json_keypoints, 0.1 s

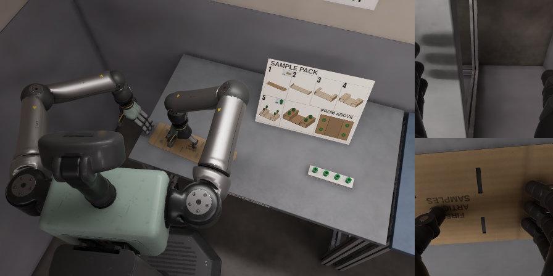R 492 -82 20, 0 1 -100, 33 94 1, 87, tips 0 -52 145, 23 51 147, 0 52 147, -23 51 147. L 572 151 33, -1 0 -100, 33 94 0, 126, tips 0 76 145, 23 -74 147, 0 -74 147, -23 -74 147. Base. Camera -191 -326 1348, 47 9 -88, 10 -99 -5
{"right": {"points": [491.8, -83.9, 139.8, 474.1, -132.9, 19.2, 509.3, -32.1, 20.4], "thumb": [0.0, -52.5, 144.7], "index": [23.0, 51.0, 146.7], "middle": [0.0, 51.9, 146.8], "ring": [-23.0, 51.0, 146.5]}, "left": {"points": [572.8, 151.1, 152.6, 596.2, 219.9, 32.4, 547.9, 82.0, 32.8], "thumb": [0.0, 75.7, 144.9], "index": [23.0, -74.1, 146.5], "middle": [0.0, -74.1, 146.5], "ring": [-23.0, -74.1, 146.5]}, "base": [0.0, 0.0, 0.000]}

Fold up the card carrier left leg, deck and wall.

{"right": {"points": [491.6, -86.3, 134.2, 473.0, -135.4, 14.3, 507.6, -36.8, 14.1], "thumb": [0.0, -54.0, 144.8], "index": [23.0, 50.3, 147.4], "middle": [0.0, 48.5, 147.1], "ring": [-23.0, 47.7, 146.7]}, "left": {"points": [573.5, 150.9, 152.7, 596.8, 219.7, 32.4, 548.6, 81.8, 32.9]}}
